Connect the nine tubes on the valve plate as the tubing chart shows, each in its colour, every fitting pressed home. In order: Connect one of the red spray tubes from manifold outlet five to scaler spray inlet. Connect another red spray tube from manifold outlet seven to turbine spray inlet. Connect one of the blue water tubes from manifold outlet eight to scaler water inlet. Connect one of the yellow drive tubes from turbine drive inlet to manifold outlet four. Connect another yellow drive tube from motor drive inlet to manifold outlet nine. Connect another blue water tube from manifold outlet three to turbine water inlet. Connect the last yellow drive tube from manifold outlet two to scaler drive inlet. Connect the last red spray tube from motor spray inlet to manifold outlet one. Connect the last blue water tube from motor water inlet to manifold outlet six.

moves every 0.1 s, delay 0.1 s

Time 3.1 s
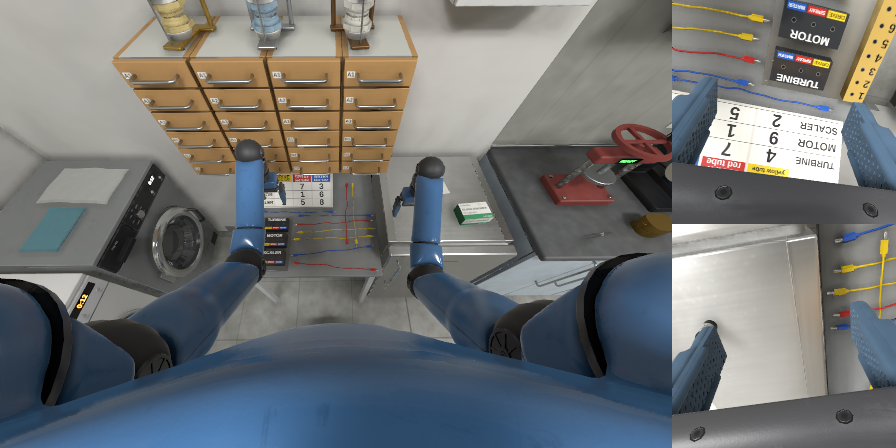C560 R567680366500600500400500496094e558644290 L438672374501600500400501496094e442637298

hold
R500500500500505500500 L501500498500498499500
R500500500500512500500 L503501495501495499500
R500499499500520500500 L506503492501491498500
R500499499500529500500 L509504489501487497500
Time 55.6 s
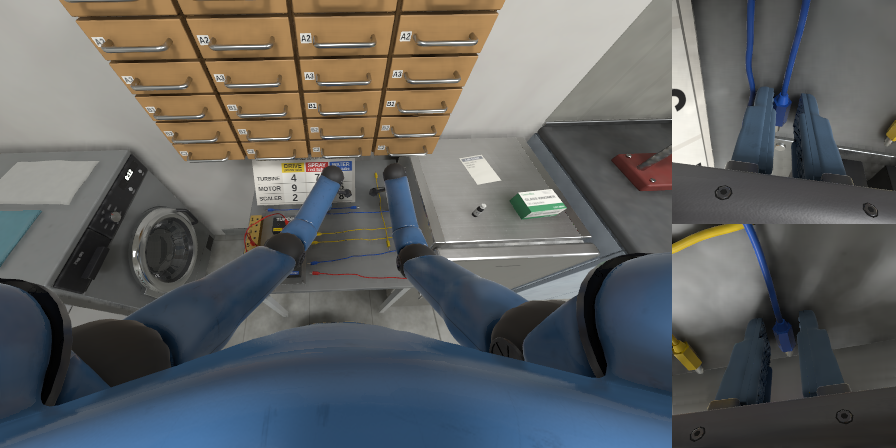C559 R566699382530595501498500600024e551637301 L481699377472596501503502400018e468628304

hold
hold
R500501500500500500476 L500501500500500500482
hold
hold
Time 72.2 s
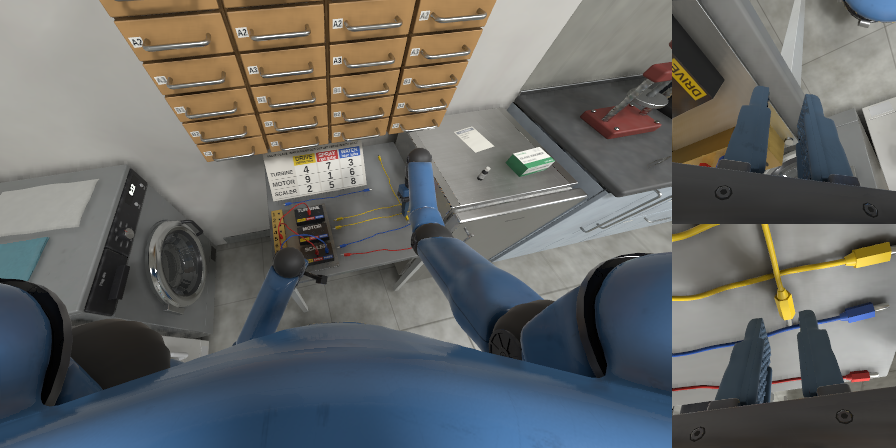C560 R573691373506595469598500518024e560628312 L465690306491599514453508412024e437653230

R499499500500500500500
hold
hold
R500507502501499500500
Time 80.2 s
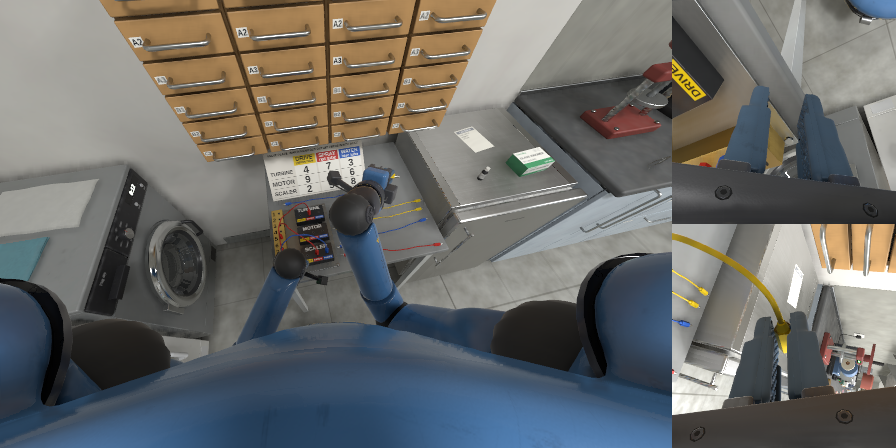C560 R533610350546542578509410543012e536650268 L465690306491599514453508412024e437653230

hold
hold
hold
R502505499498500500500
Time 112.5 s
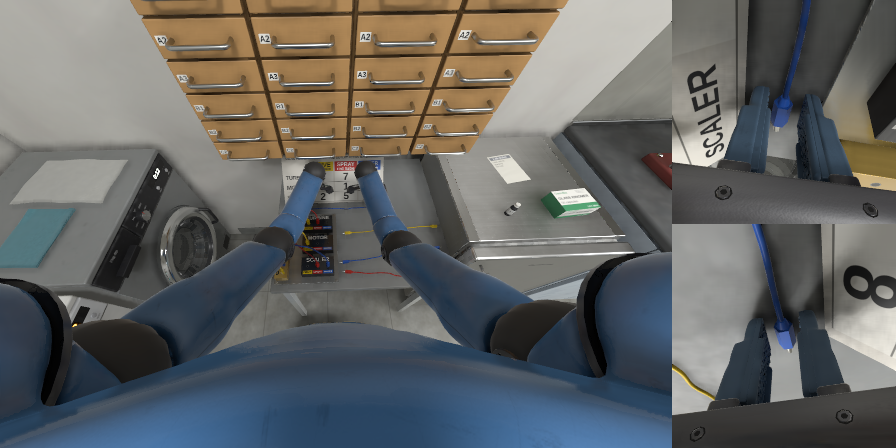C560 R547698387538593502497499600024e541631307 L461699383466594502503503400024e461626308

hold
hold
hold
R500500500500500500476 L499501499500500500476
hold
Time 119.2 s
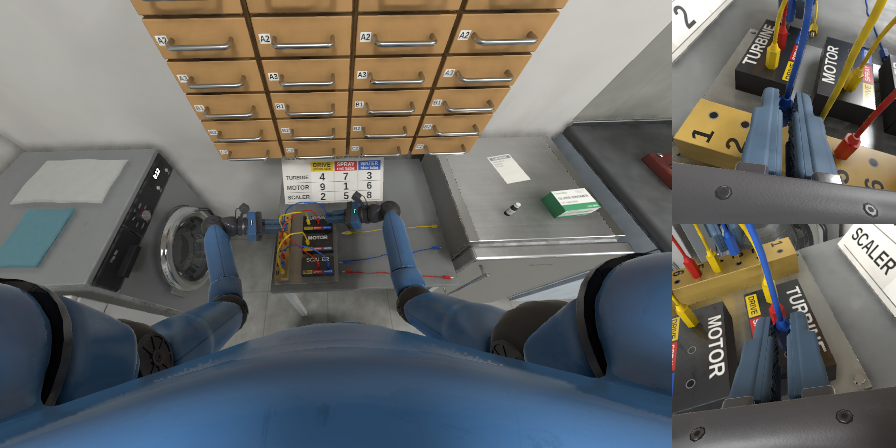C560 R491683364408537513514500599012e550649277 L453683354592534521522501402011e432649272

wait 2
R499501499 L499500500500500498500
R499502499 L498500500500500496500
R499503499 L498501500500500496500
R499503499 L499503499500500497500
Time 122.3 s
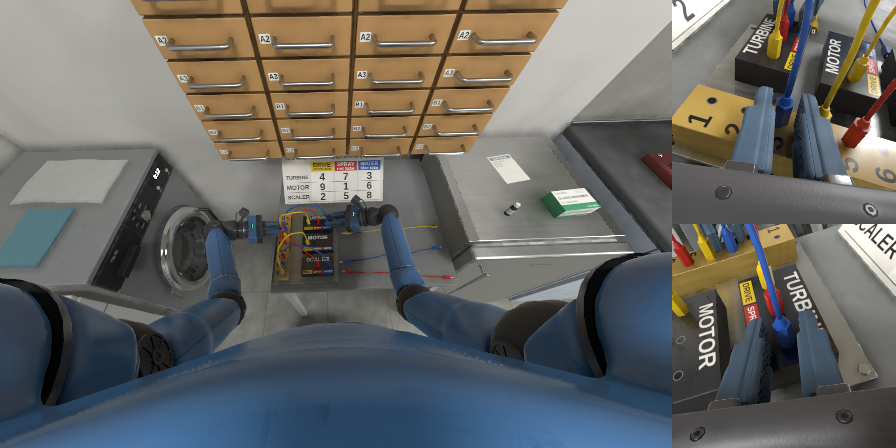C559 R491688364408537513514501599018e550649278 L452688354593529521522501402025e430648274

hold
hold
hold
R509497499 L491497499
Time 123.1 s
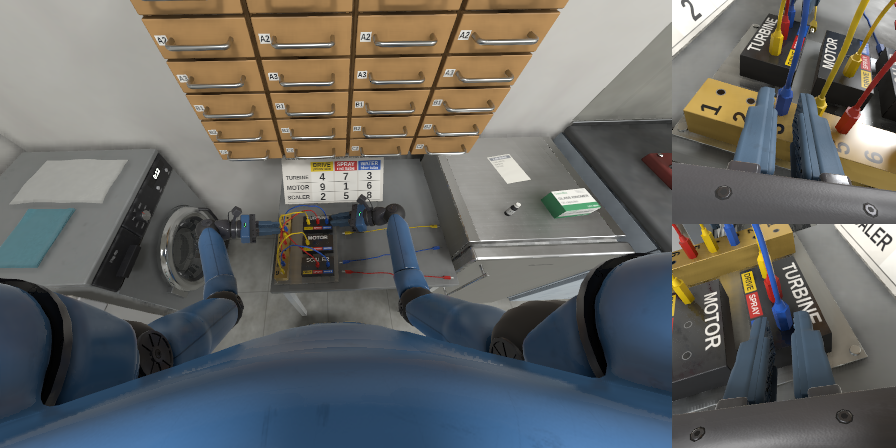C560 R498686363409540513514500599017e552650276 L446683353593531521522500403017e429648273

R531501499498498487500 L499454496498497510500
R532502501499498485500 L506453496498498510500
R534503501499498484500 L513455495498498511500
R535503500498498484500 L523459495499497512500
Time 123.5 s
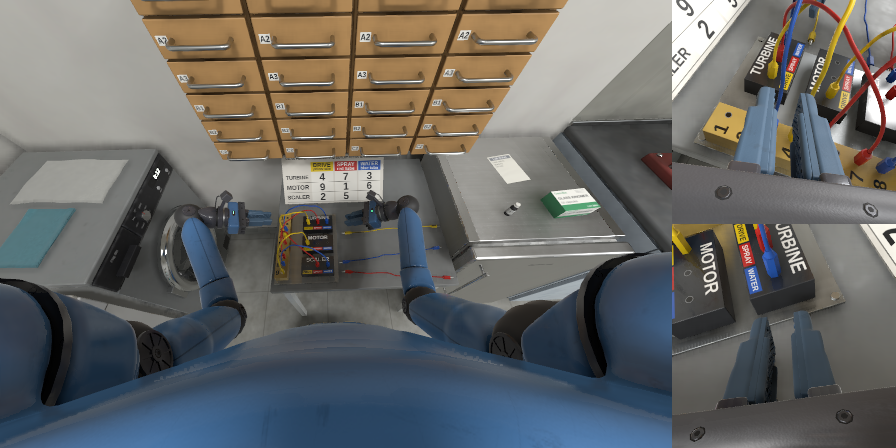C560 R514686363420559509512500599017e555649277 L445661351585547525527502404017e432650268

R537503500498498484500 L532464496499497512500
R538503500498498483500 L540472496498498513500
R538502501498498483507 L545483497498498514508
R539502500498498482500 L546498500498499515500
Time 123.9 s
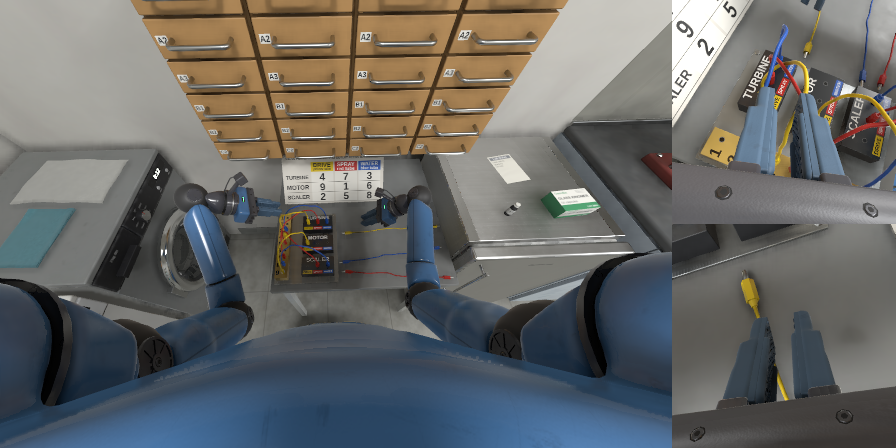C559 R528687363435575506509500600017e556648280 L457648349574562527530505405017e436650269

R541502500499498482500 L544511502497501516500
R540502500499498482500 L540520503496502517500
R539503500499499483500 L536526504495503517500
R538503500499498483500 L532529504495504517500
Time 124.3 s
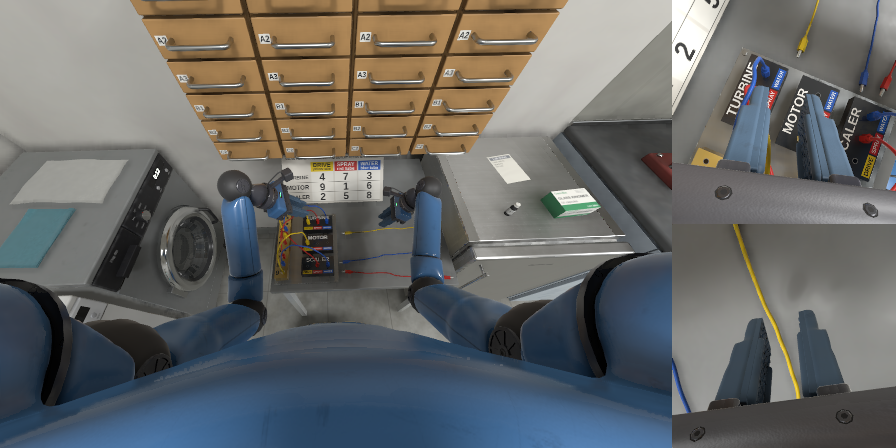C560 R548689362460591502506500600024e558647283 L479653350553582522527508404025e446650273

R537502501499498483500 L529529504495504517500
R536502501500498484500 L526529504495503517500
R536502500500498485500 L524529504496503517500
R535502500499499484500 L524528503496503517500
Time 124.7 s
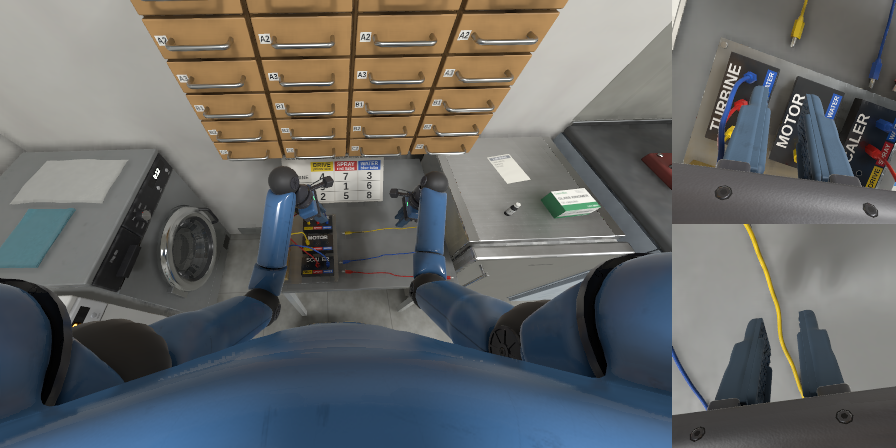C560 R562689363480598501504500600024e559646284 L490665352533593514521507402025e453648277

R534502500499499484500 L523528503496503517500
R534502500500498485500 L522526503496503518500
R534501500500498485500 L522525503496503518500
R533501501500499485500 L521524503496503516500
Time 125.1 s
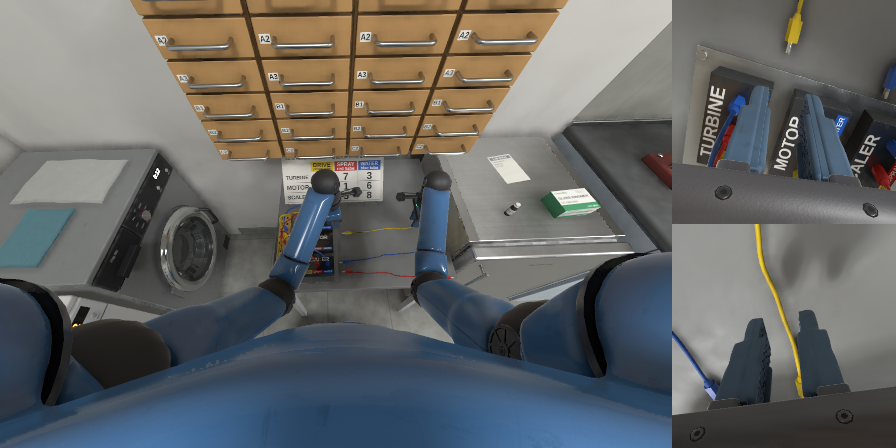C560 R580691362506600500502500600024e560646285 L502679353504600505513505401025e466642284

R531501501500499486500 L518523503496503515500
R526501500500499488500 L515519503497502514500
R522500500501499490500 L514516503498501511500
R517499500501499492500 L511512501499501508500
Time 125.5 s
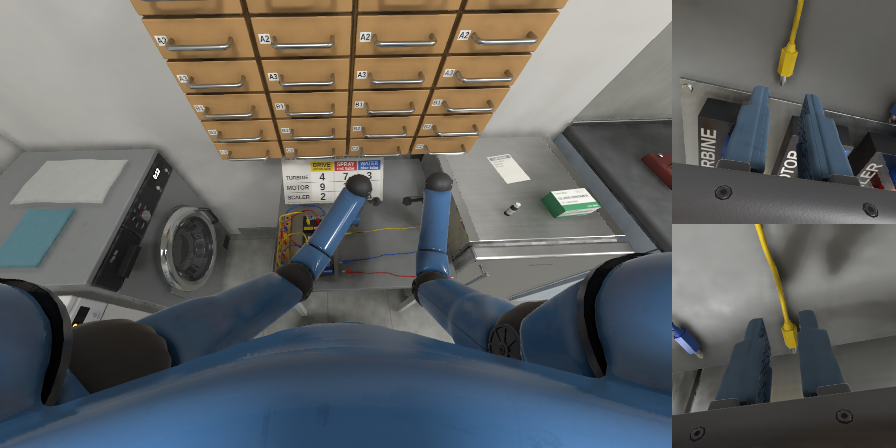C560 R591691363524597500500500600024e561646285 L508687354483599500509502400025e474636289

R512499500500499494500 L507508500500501506500
R506500499 L503504500500501503500
L501501500
hold
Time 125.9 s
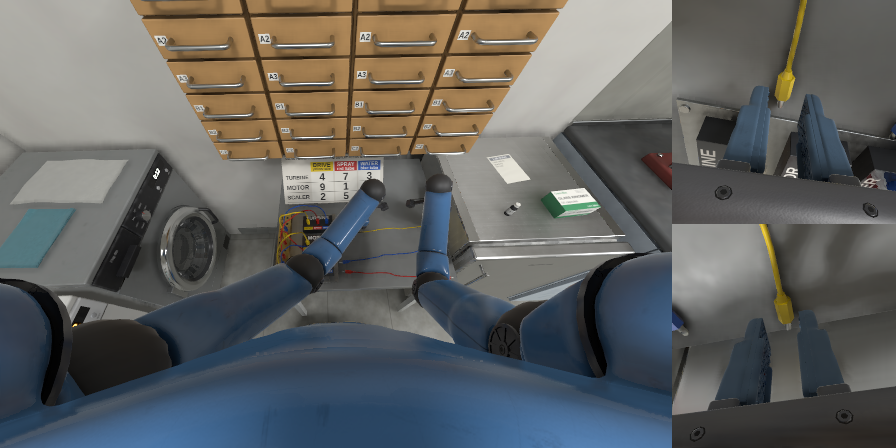C560 R597691363532595500499500600024e561646285 L512691355473596499508501400025e480632292

hold
R500506500500501499500 L500506500
R500512501 L500513499
R500514501 L500515499500499500500
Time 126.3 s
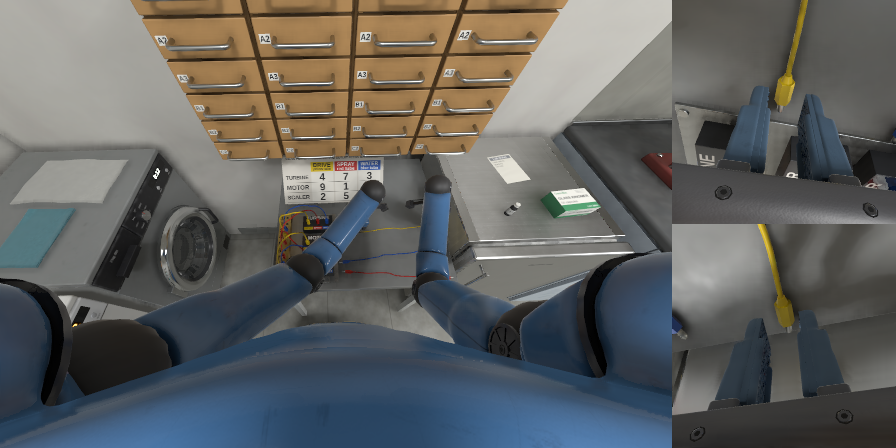C559 R597693363533595500500500600024e561646285 L512693355474596499508501400025e480632292

R500513500500500499500 L500513500
R499510499 L499510500
R499506500 L499506500
R500502500 L500503500
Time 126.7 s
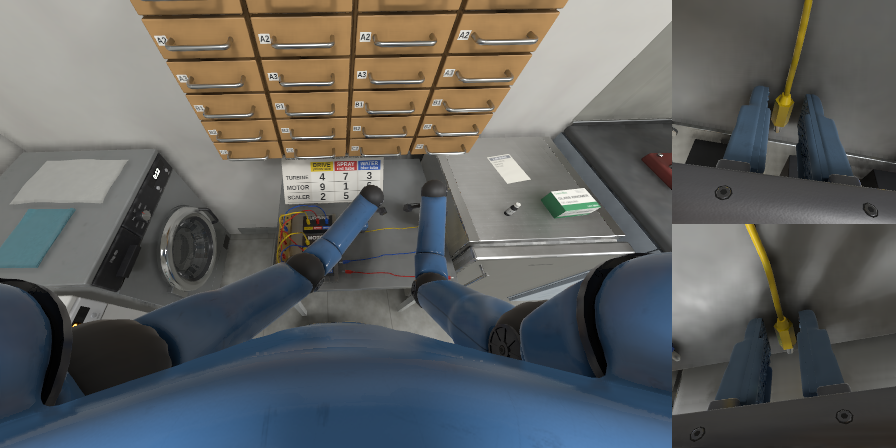C560 R597698363534594500500500600024e560646285 L512699355474596499508501400025e480632293

hold
hold
R500501500500500500476 L500500500500500500476
hold
R500500500
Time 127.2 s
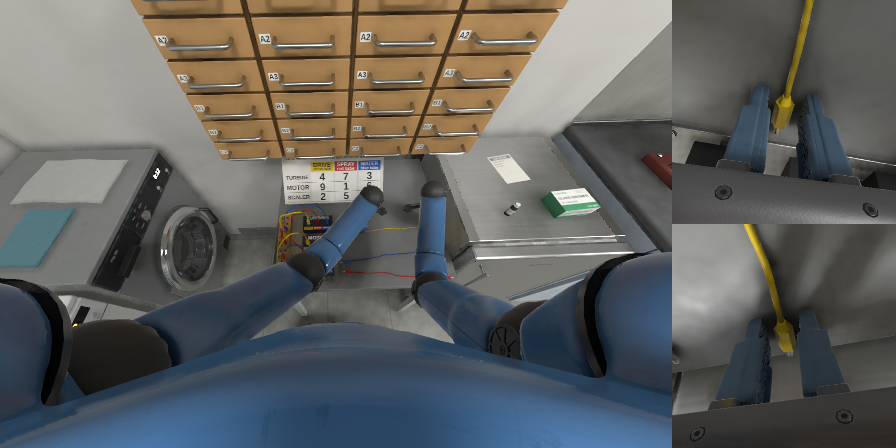C559 R597698363534594500500500600024e560646285 L512699355474597499508501400025e480631293

hold
hold
hold
hold
R499496499 L501496499
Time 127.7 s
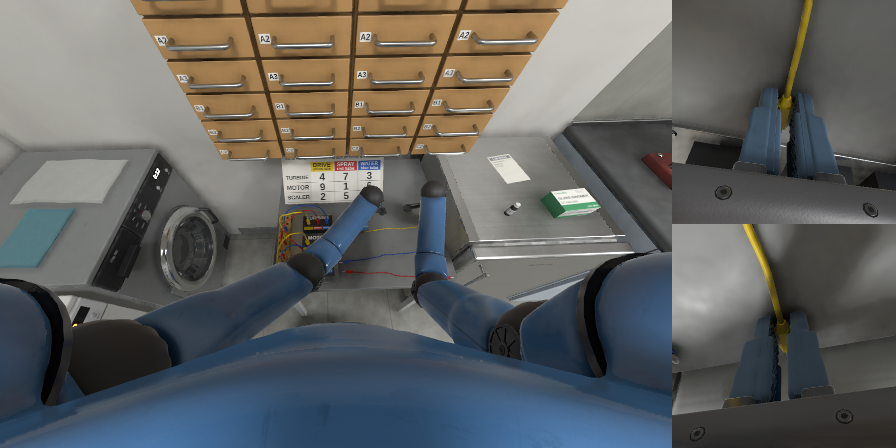C560 R597698363534594500500500600012e560646285 L512699355474597499508501400012e480631293

R498491499 L502491499
R498487500 L502486500
R497486500 L502485500
R498491500 L501491500
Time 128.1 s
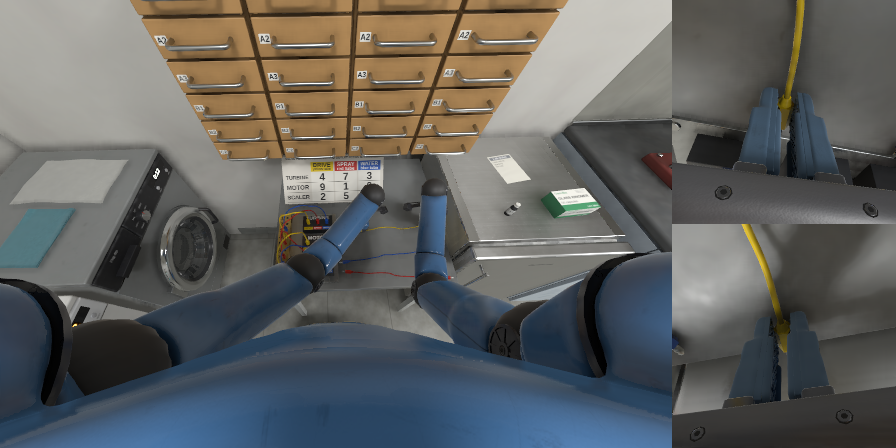C560 R596695363534594500500500600012e560646285 L512696355474597499508501400012e480632292

L500497500
hold
hold
R494499498500501503500 L498494501501500497500
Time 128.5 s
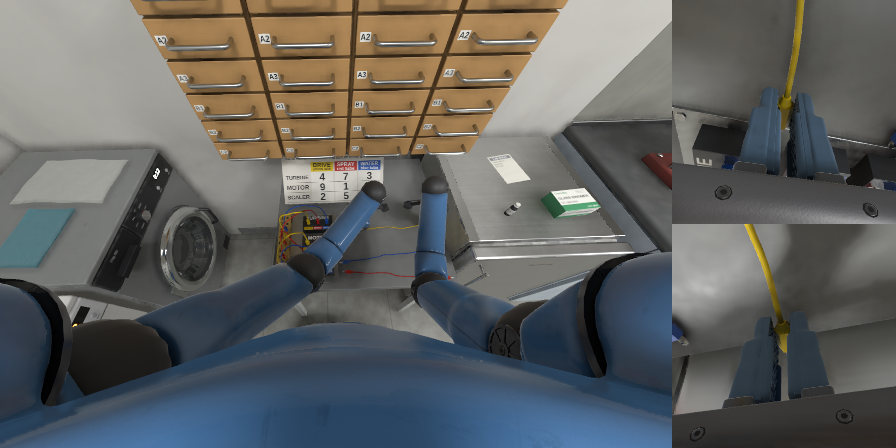C560 R596693363534594500500500600012e560646285 L513693355474596499508501400012e480632292

R488498495500502506500 L495487502501499493500
R480497492501504509500 L491480503502498489500
R473496490501506512500 L488474504503497487500
R468494489501506514500 L485469505503496485500
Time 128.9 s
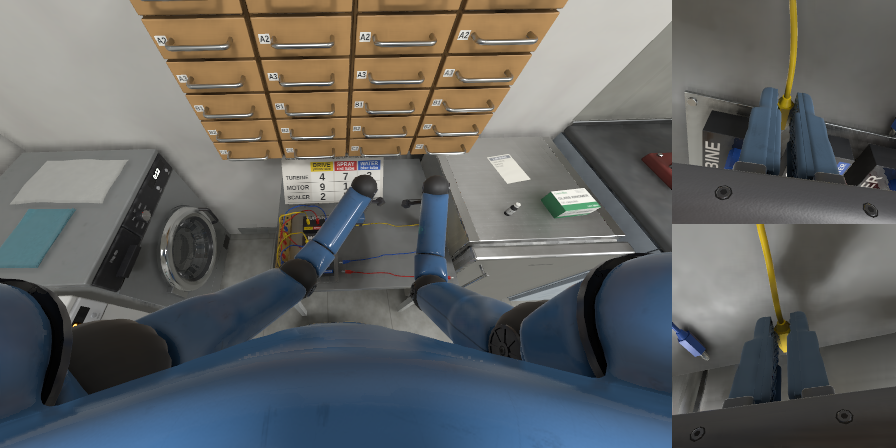C560 R588692360521598499506499600012e559647283 L509685356489599502511503401012e473637289

R466494488501506515500 L485466506503496484500
R466494487501506516500 L485467506503497484500
R465493488502506516500 L485467506504497484500
R462492489502507516500 L485467506504496483500
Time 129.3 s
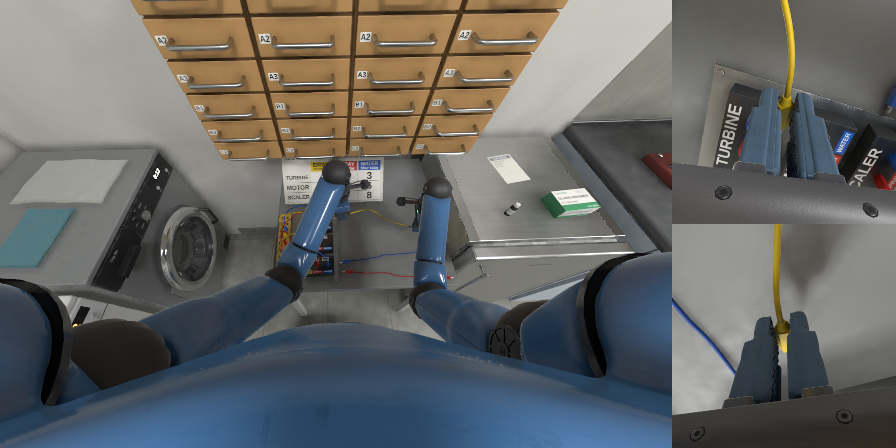C560 R574689355501600501514499599012e559649279 L504672359510599507517505402012e466640288

R459490489502507516500 L484466506504496483500
R457489488503506516500 L483466506504496484500
R455488488503506516500 L482467506504496484500
R455488488503506516500 L478470506504496485500
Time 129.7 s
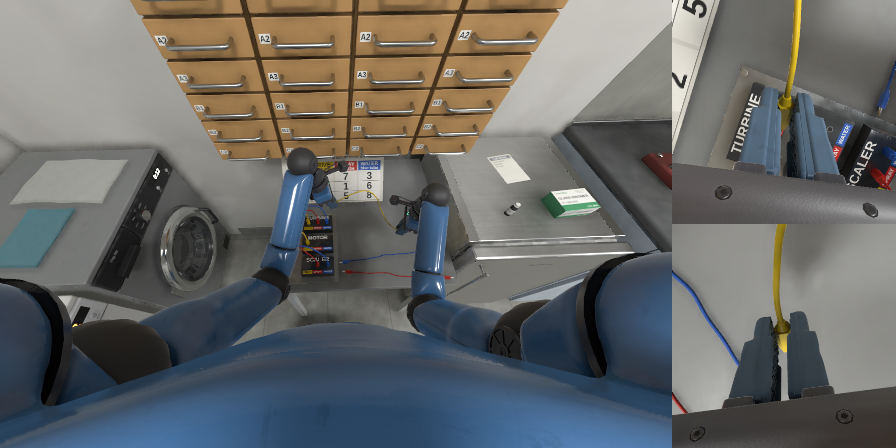C560 R554684350475597507525500597012e556651270 L495655362537591516525506403012e456642287

R458489489504506515500 L475473505504497487500
R465491491503505512500 L478479504503498489500
R475493494502504509500 L483485504502498492500
R487496497502502505500 L490492503501499496500
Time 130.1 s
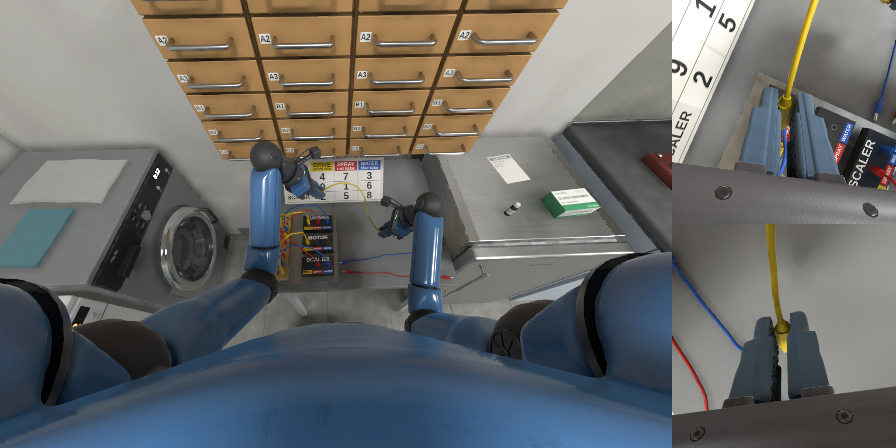C559 R540681346460591513532501595012e554653264 L487646364551584521530506405012e450643288

R496499499501500502500
R500500500 L501499500
hold
hold
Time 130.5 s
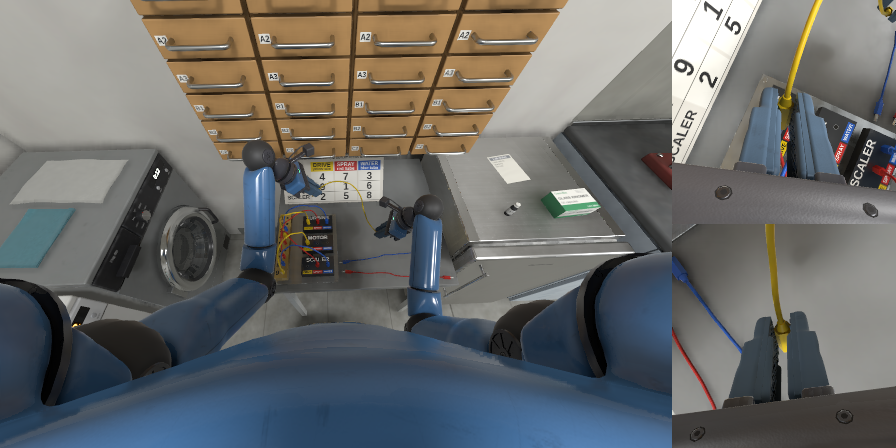C560 R537680345457589514533501595012e554653261 L485645364552582522530506405012e448643288

hold
B499502498
L500500500 B497508491
B493518482
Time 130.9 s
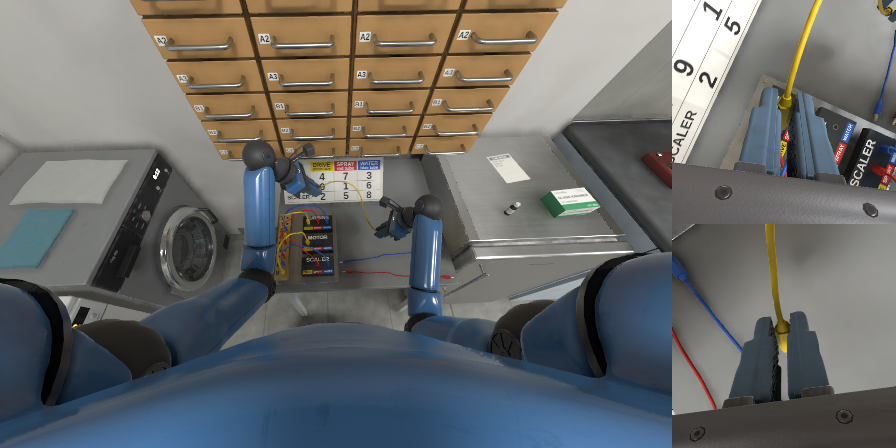C560 R537680345457589514533501595012e554653262 L485645364552583522530506405012e448643288

B489527473
B486535466
B484541460
B482545456
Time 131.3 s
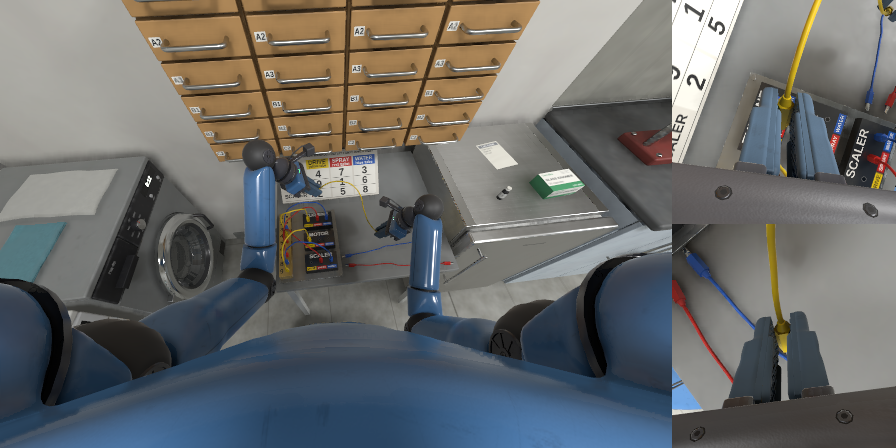C560 R537680345457589514533501595012e555653263 L485645364552583522530506405012e449643288

B481546453
B482546453
B483545455
B484541458
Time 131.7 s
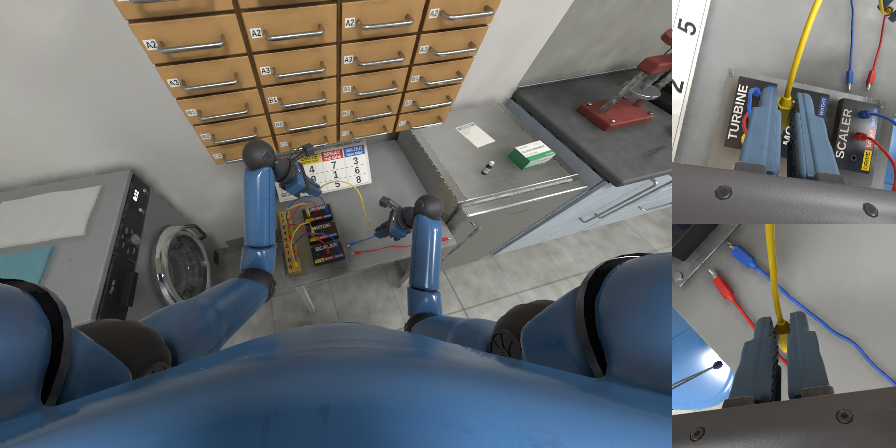C559 R537680346457589514533501595012e556653264 L485645364552583522530506405012e450643288

B486535464
B489528471
B492520480
B495510489
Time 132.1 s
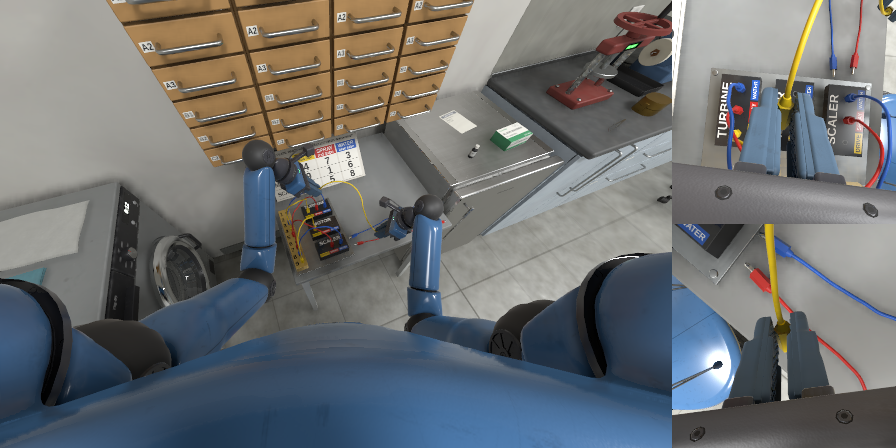C559 R538680346457589514533500594012e555653263 L485645364552582522530506405012e450643289

hold
hold
hold
hold
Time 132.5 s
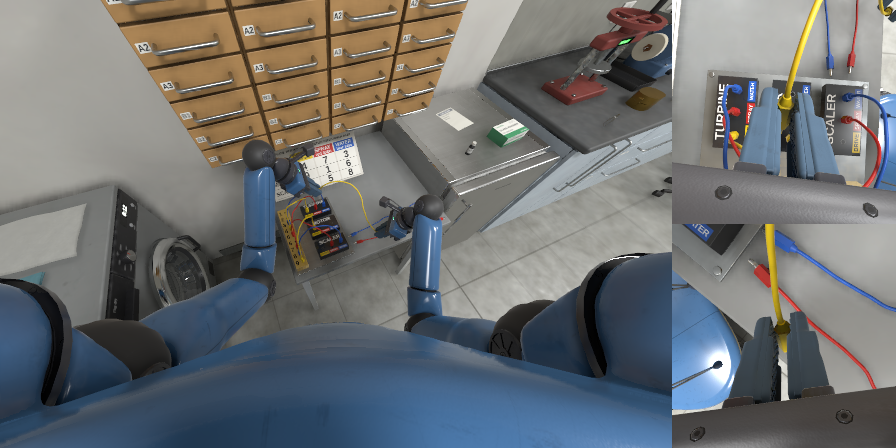C560 R537680345457589514533501595012e553653261 L485645364552583522530506405012e448643288

hold
R491497497501501503500 L492496500501499498500
R483495495502503506500 L485493502502499495500
R474493492504504509500 L476491504502499492500
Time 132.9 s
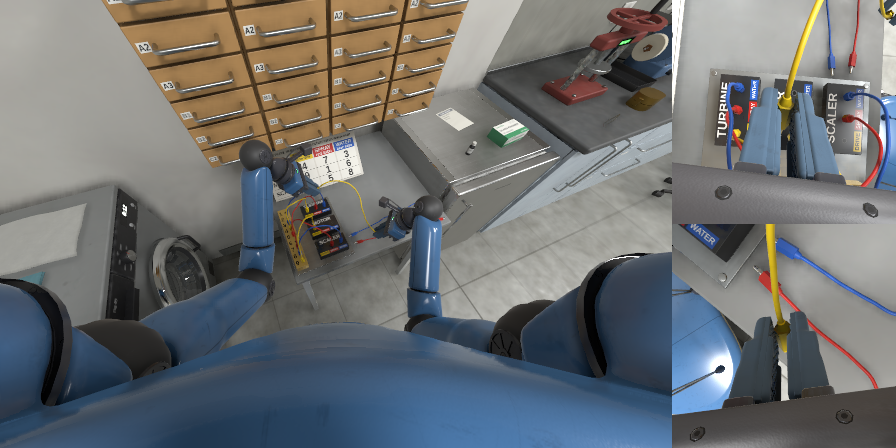C560 R535679345455588515534501594012e554653261 L483644364554581523531506405012e448643288

R466491490505505512500 L468491505503498489500
R461490488506506514500 L464495505504497488500
R459491487507506515500 L463502504504497487500
R462494486507507515500 L466512503504497487500
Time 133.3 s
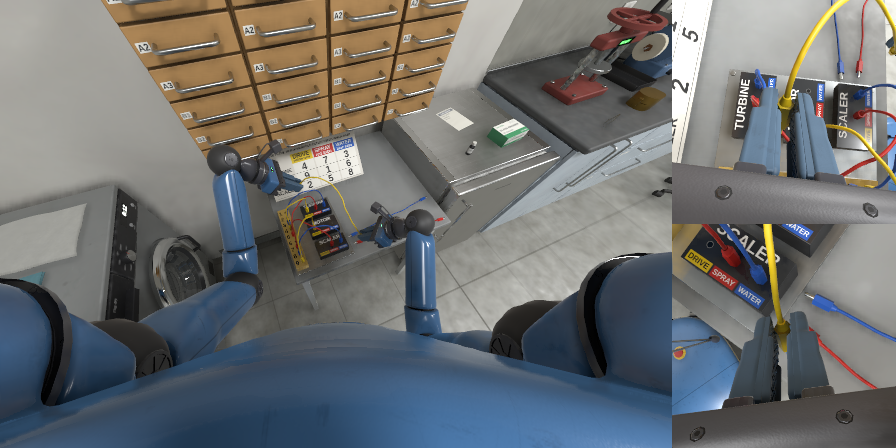C560 R520676340442577526541500591012e553654250 L469641367565570529535505407012e440644286

R466497485507507515500 L470521502505497487500
R469501485508506515500 L474530502505498486500
R473504487508506514500 L477536502505498486500
R476506489508507513500 L481540502505498487500
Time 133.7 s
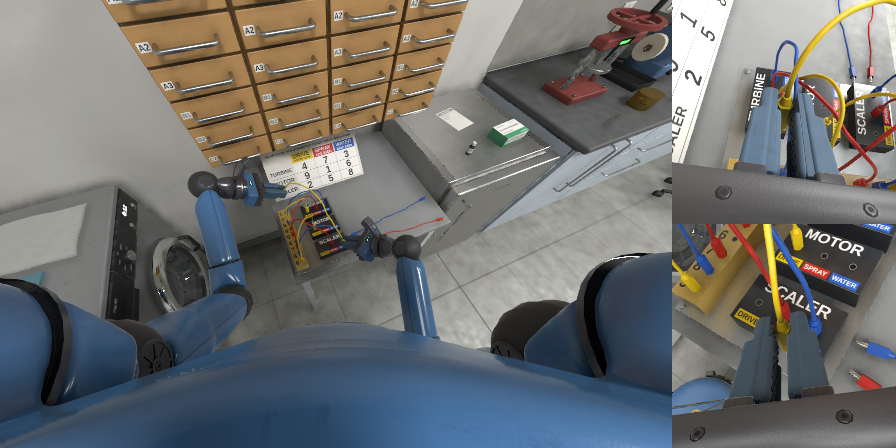C559 R503676333429556542551501586012e555652230 L455654368579550536540503408012e433648276

R478507492508507512500 L485541502504499488500
R481508495508506511500 L492540500503500489500
R484509498508505510500 L497538498503501490500
R487509501506504508500 L500533496503501492500
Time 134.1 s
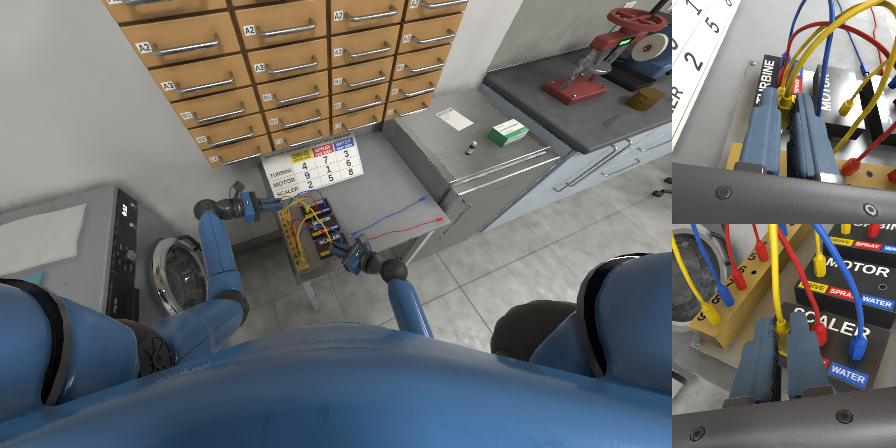C559 R495679331425538554559500581012e560650222 L451672368587532538540501408012e432648274

R487508504504503506500 L501527497502501494500
R486506507 L502521498501501497500
R486506509501501501500 L501515500
R489505508 L500510500
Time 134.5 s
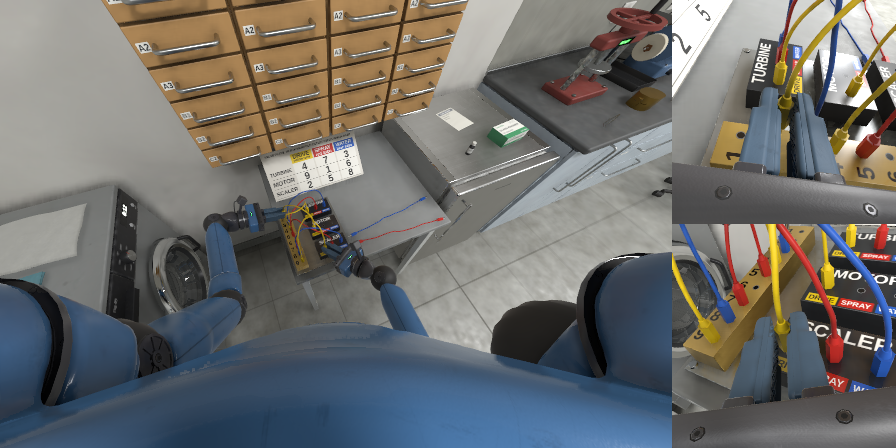C560 R489682334425532558561500579012e561651226 L451682367589526538539501408012e431648275

R493503506 L500506500
R497501503 L500503499
hold
hold
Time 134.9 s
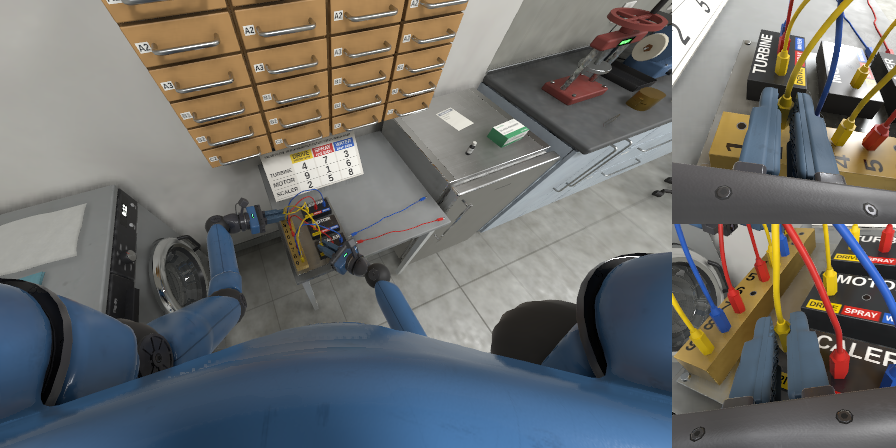C560 R487683335425532558561500579012e561651228 L451683367589527538539501408012e430647275

hold
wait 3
R501501501 L502501503500500498500
R503502503 L504502505500500497500
R502504502
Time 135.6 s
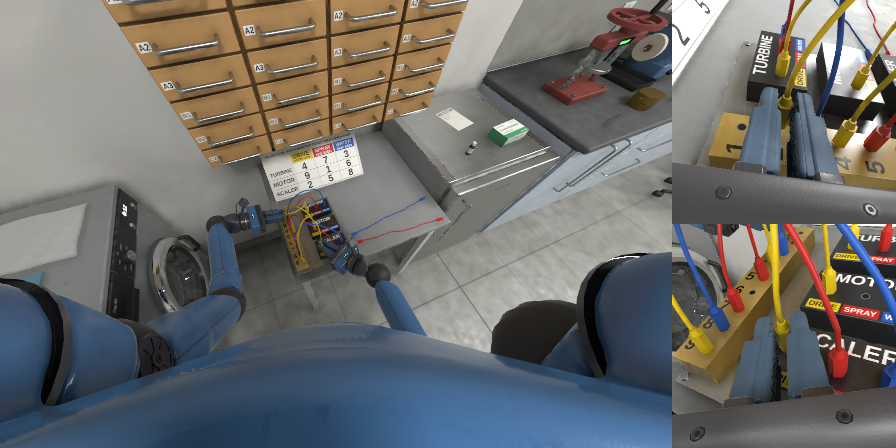C559 R487683336425532558561500579012e561651229 L452684368589525538539500408012e430647276

R500505501
R500503500
L500500500
hold
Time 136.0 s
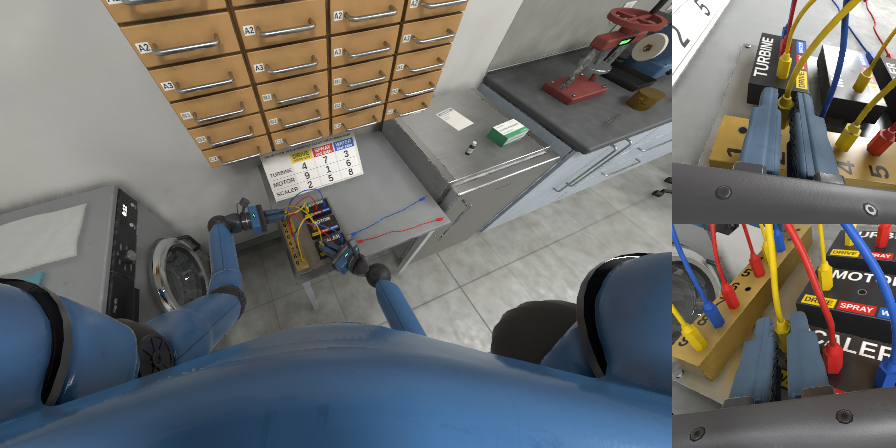C559 R488685336425531558562500579012e560652229 L452684369589524538539500408012e430647277

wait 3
R500501500
L499501500501500500500
R500502500 L499503500
R500504500 L500505501
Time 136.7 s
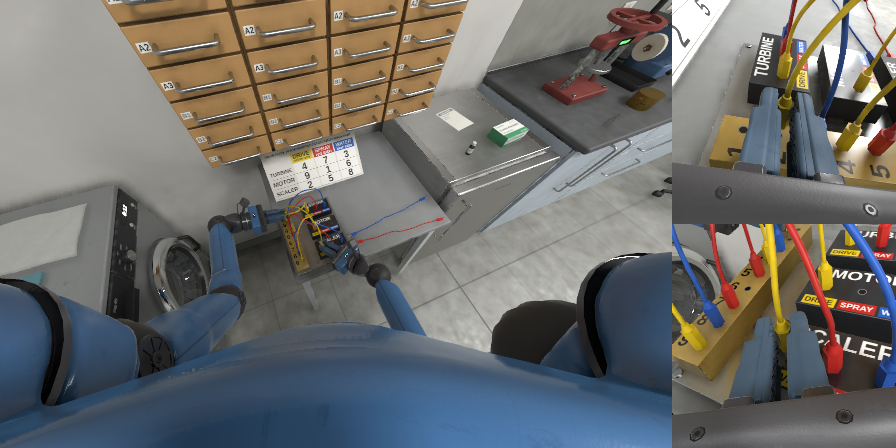C559 R488685336425531558561500579012e560652229 L452684368589524538539501408012e430647277

R500506500 L500507501
R500508501 L500510501
R500511500 L500512500
R499513500 L500513500
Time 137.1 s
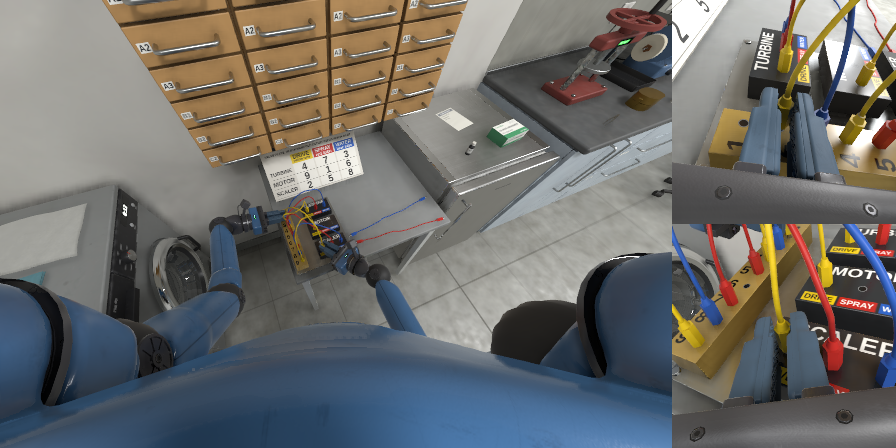C559 R487686337425530559561500579012e560652230 L452687369590523538539501408012e429646280

R499512500 L500512500
R500509500 L500508501
R499505500 L501504501
R499501500 L501500501
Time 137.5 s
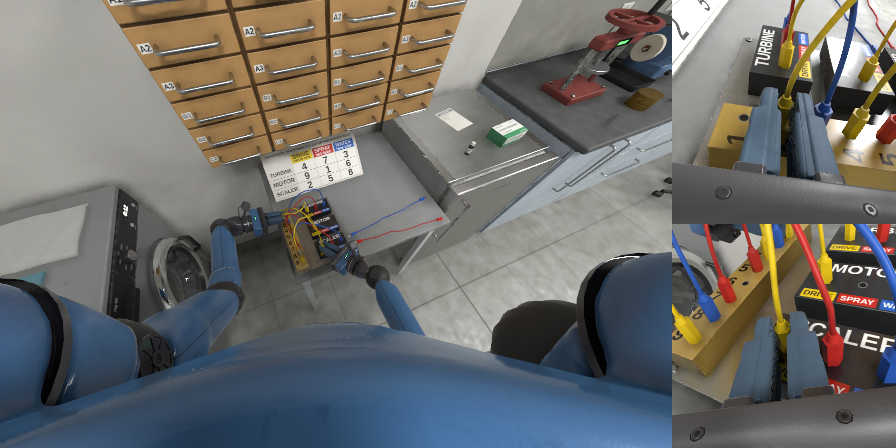C559 R487687337425529559562500579012e560652231 L452688369590522538539501408012e429646280

R499500500 L501499501
R499501499 L500500501
hold
hold
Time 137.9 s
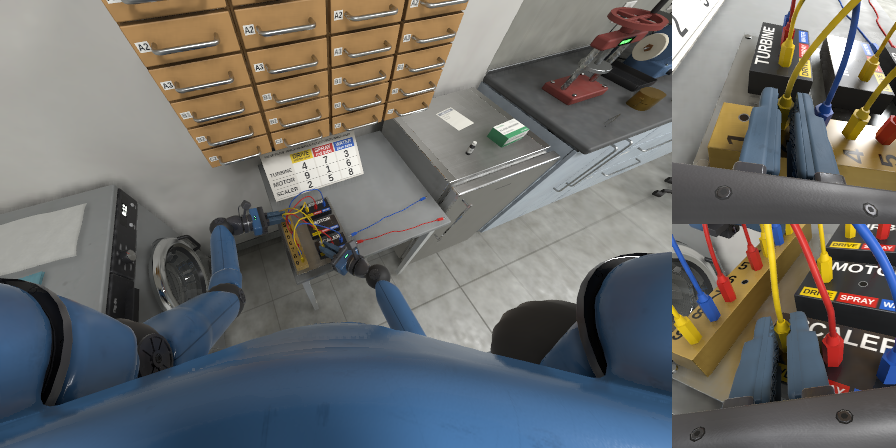C560 R488687336425531559562500579012e560652229 L452688368589524538539500408012e429646279

R499501499500499500514 L500500501500500500515
R499501499500499500505 L500500501500500500505
hold
hold
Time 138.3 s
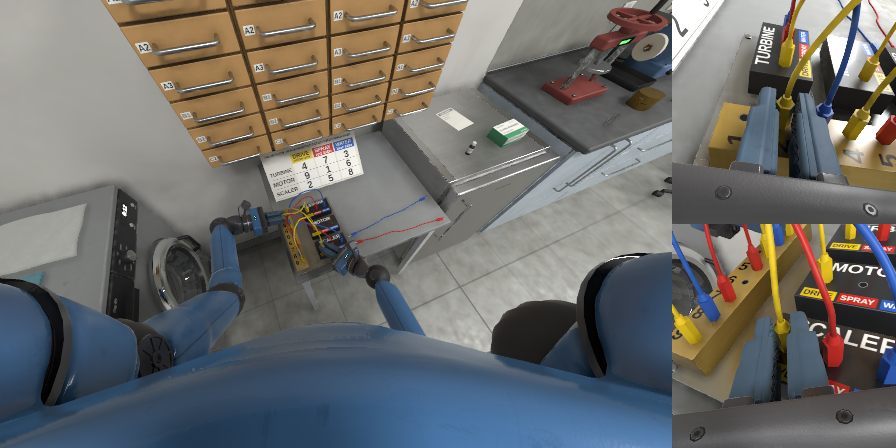C559 R487687336425531559561500579012e560652229 L452688369589524538539501408027e429646279

R499500500
hold
hold
hold
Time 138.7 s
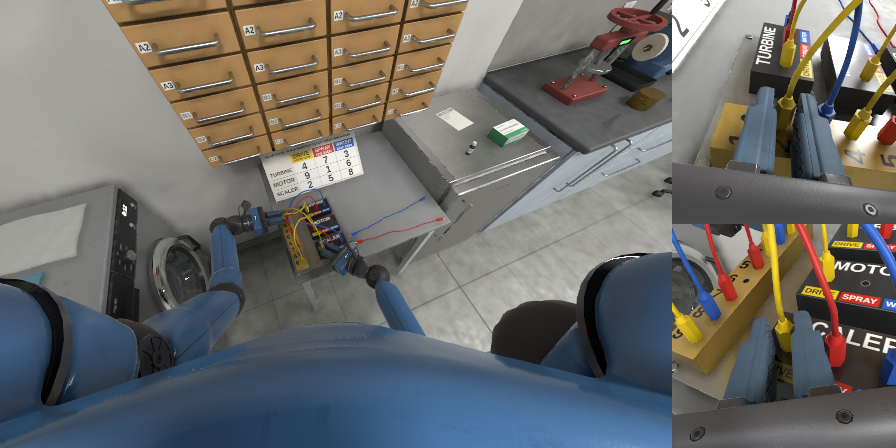C560 R487687336425531558561500579017e560652229 L452688369589524538539501408017e429646279

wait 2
R507496495 L492497497
R515493490499500499500 L484493493500500501500
R523493490497498497500 L485482488499500504500
R530494493496495494500 L490471484497500507500
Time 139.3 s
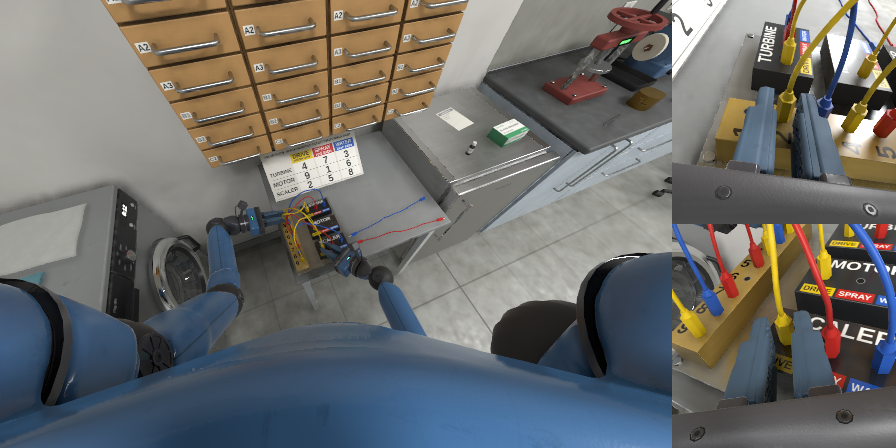C560 R490686334425532558561500579017e560651226 L448686367589525538539501408017e429646277

R534496498494492491500 L497464482496501509500
R536498504492491489500 L504460483496501511500
R538500508492491487500 L509459483495501512500
R538501510493490486500 L512459483495501512500
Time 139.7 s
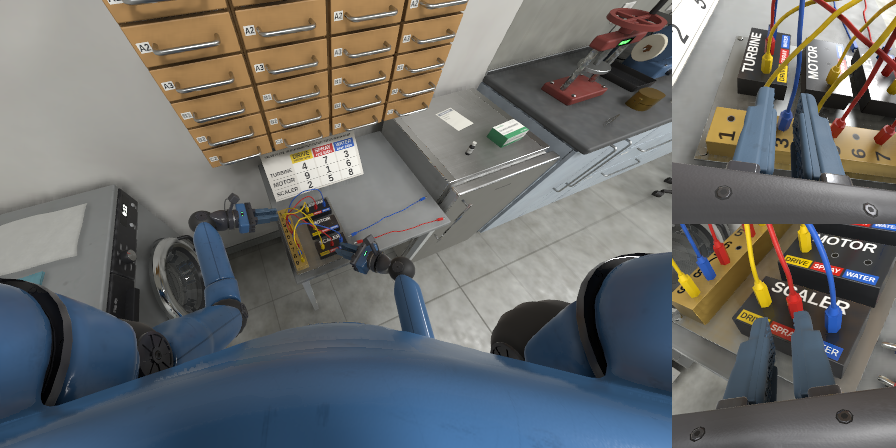C559 R505684333424546546552500585017e554651226 L446671360585539536539502408017e432650269

R537502511493490486500 L517461485495501512500
R537503512493490486500 L522464488495501513500
R537503512493491485500 L529471491495501513500
R537503513494491485507 L533479495495501512507
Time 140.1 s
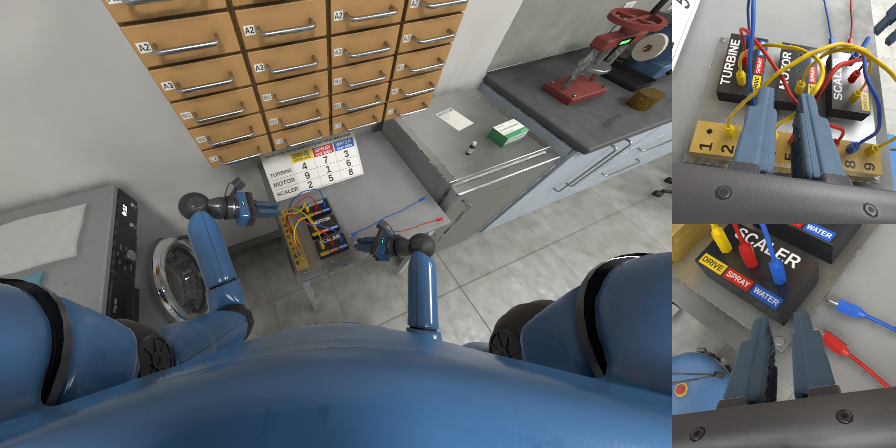C559 R523685338431567528538500593017e552654245 L455653353574560531538502407017e437651268

R538503513494490485500 L537488500495501512500
R538504514495490485500 L540495503495500513500
R538504515496490484500 L541501505495500513500
R538504514496491484500 L540507506496501513500
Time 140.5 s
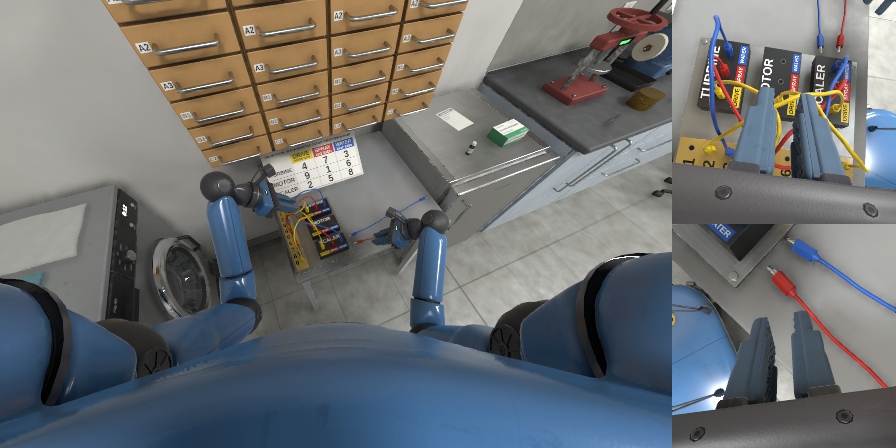C560 R538686343443581515526501597017e554654257 L470648352562574527537502407020e441650272

R539504514497491484500 L538515505495501514500
R539504514498491485500 L537520503495501514500
R538504515498491484500 L535523502495501514500
R537503516499491484500 L532524501495501515500
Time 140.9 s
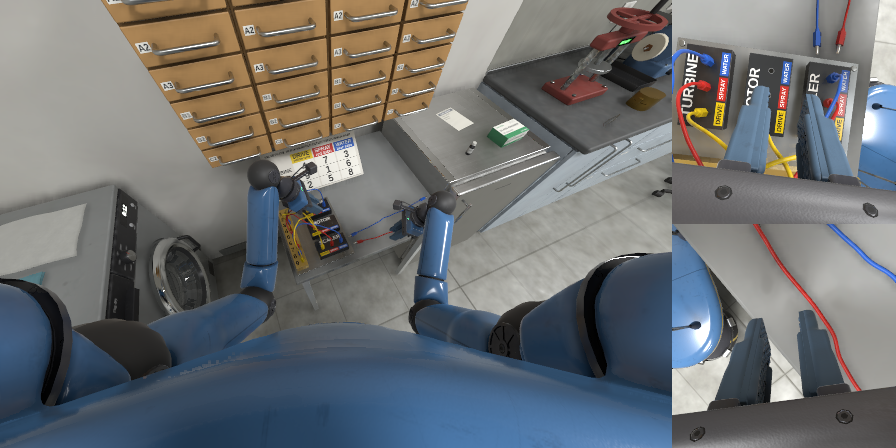C560 R555688349462592504512501599024e558651270 L487654354545587520535503406024e450647278

R537503516500491484500 L531526499494501515500
R538503517501491484500 L531527497494501515500
R538503517501491484500 L529526495495501516500
R538503516501491484500 L528526493495502516500
